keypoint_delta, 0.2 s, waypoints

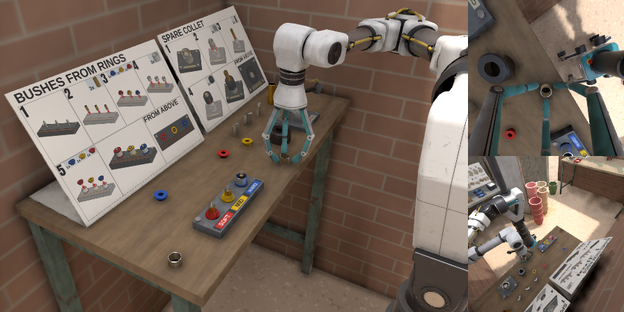R 134 553 865, 0 100 0, -3 0 -100, 39, tips 0 -26 200, 22 13 200, -22 13 199. Base. Camera 573, 0 54 84, 100 0 0

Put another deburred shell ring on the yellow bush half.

R499505499500500497502500506t500503500i498499500m502499500 B500500500
